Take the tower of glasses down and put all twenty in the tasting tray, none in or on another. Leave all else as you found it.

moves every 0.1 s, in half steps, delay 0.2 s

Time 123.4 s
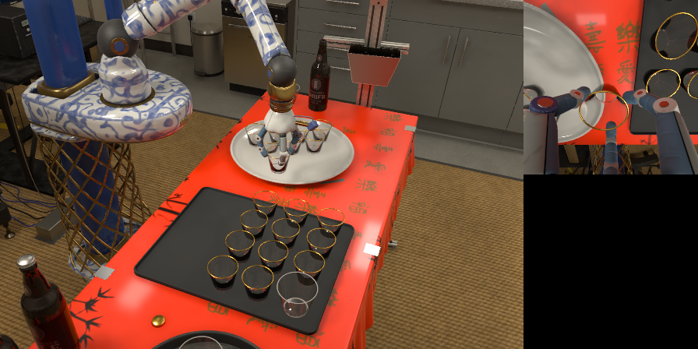C536 R513685527501600500421501439058t500459646i524514645m464522646e476579587

R441494410e502496436
R439494411e499498435
R440496413e496500434
R440496413e496504432
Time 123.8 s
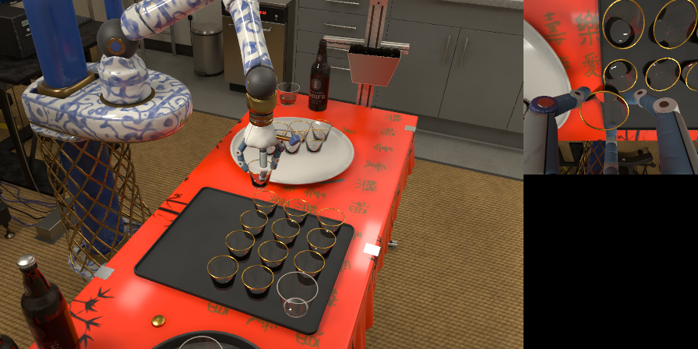C536 R500684508500600500421500439058t500459646i524515645m464522646e476577574

R440494413e493506431
R440494412e490508428
R440496413e487510427
R441496410e484514426
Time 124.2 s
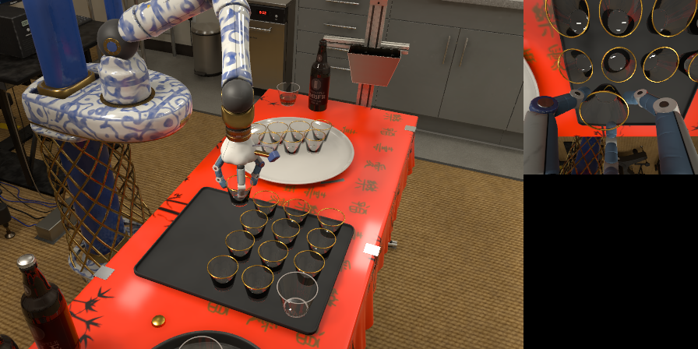C536 R487683488500600500421500439058t500459646i524515645m464522646e475578559

R439498411e482518425
R440502412e478522427
R442514414
R444528417
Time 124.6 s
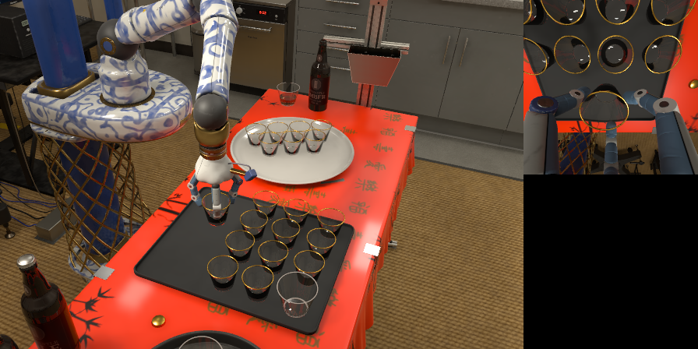C536 R475682471500600500421500439058t500459646i524515645m464522646e472581543

R451550429
R462568444
R477572466
R491564484
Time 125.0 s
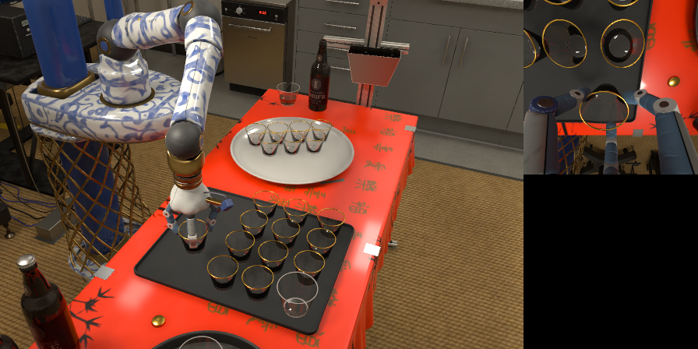C536 R462691452500600501421500439058t500459646i524515645m464522646e466589526

R498546496e505534491
R500528500e506522498
R500512500
R500502500
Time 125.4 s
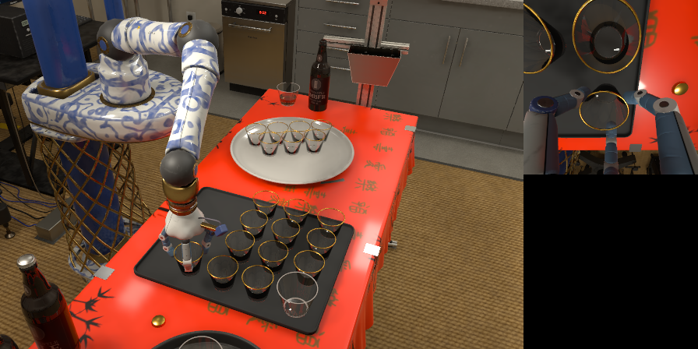C536 R460703449500600500421500439058t500459646i524515645m464522646e464599519

hold
hold
Rt500505499i496499499m506495499
R500500500t500499500i499500500m501500500
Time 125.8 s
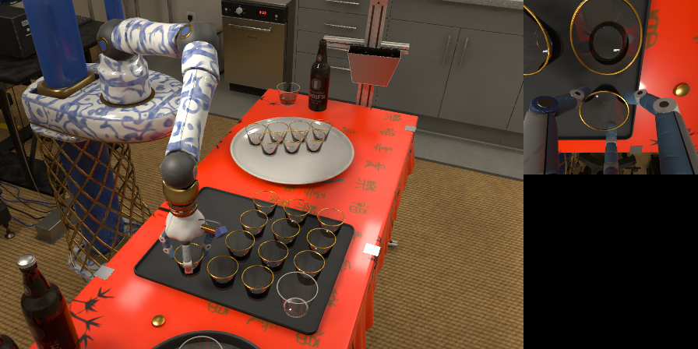C536 R460704449501600500421500439058t500459646i525515646m464522646e464600519

Ri501500500m499500500
Rt500499500i502501500m499500500
Rt500498500i502501500m499501500
Rt500498500i502502500m498501500
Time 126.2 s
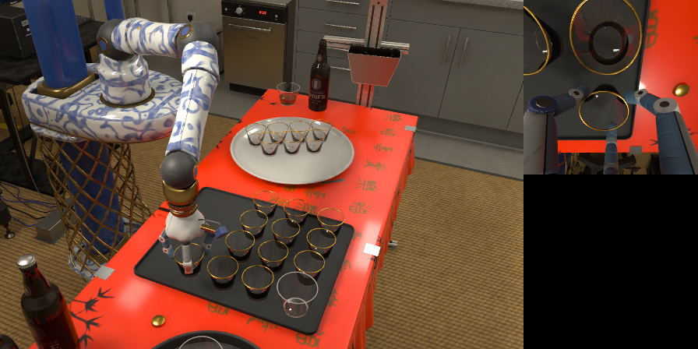C536 R460704448501600500421500439062t500457647i526515646m463523646e464600519

Rt500492500i511506500m492504500
R500496500t500487500i519511501m488506500
R500484500t500487500i520511501m488506500
R501470502t500493500m493503500
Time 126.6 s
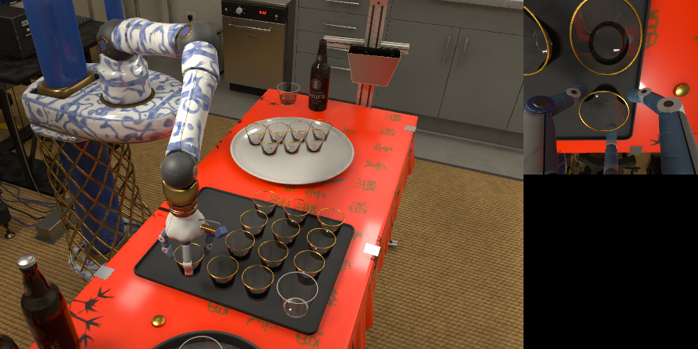C536 R460704449500600500421500439074t500451647i532519646m458526647e464600519

R502452510t500498500m498500500
R506438524
R512444554501494502500i502501500
R519460583501486502500
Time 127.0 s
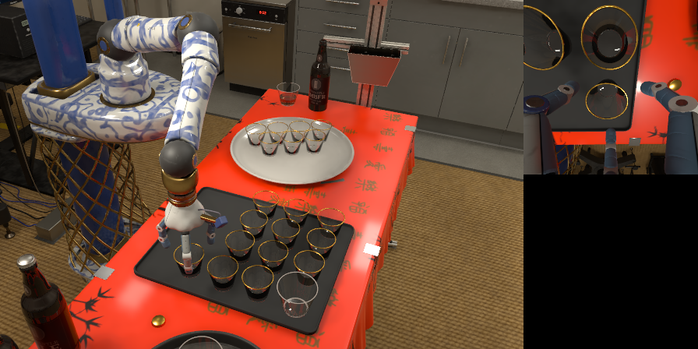C536 R460695450501600500421500439099t500442647i549528647m449529647e464595521

R524478594501476502500e522448573
R523490592503468501500e518456568
R520496585503464501500e509462559
R518500579503464501500e503464553
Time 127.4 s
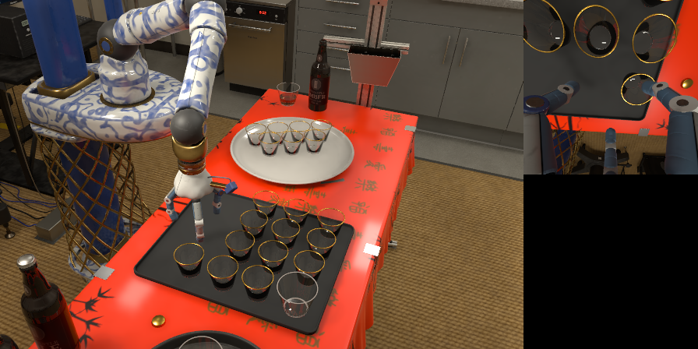C536 R465688467500600499429499429100t500442647i550529647m449529647e468583534

R517502577503464501500e500468548
R518502575502464499500e498468546
R518502575500464500500
R519502577501464502500
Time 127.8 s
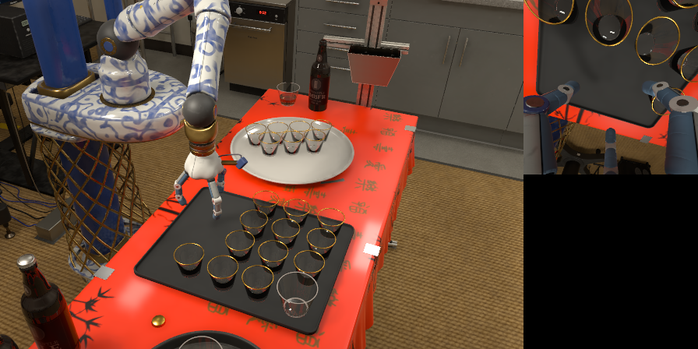C536 R468688485500600500451500413100t500442647i550529647m449529647e469574546

R518502575501464502500
R518502575503464501500
R518502575502464499500
R518502575500464500500
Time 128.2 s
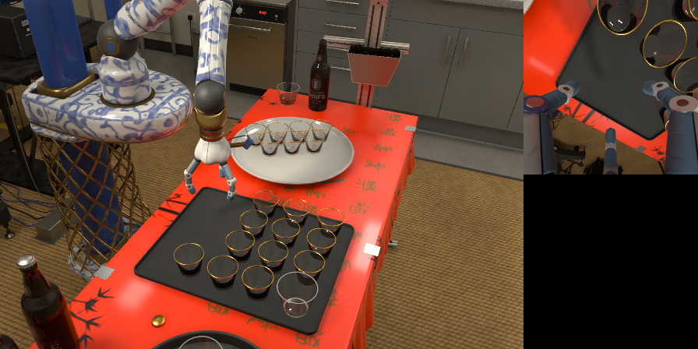C536 R472688501500600499477499403100t500442647i550529647m449529647e467567557

R516502576501464502500
R518502575503464501500e492484542
R518502575502464499500
R518502575500464500500
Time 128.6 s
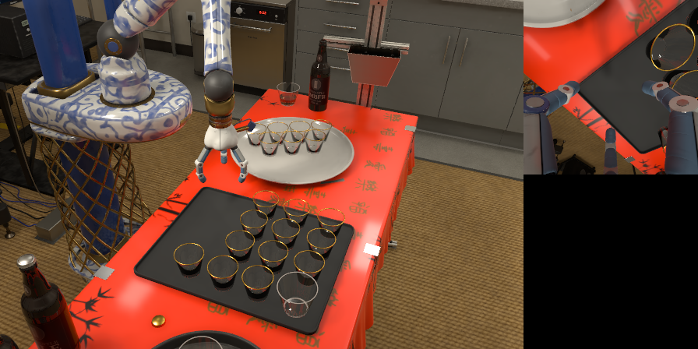C536 R476689518500600499505499400100t500442647i550529647m449529647e464562565

R518502575500466500500
R518502575503466501500
R518502575503464501500
R518502575500464500500
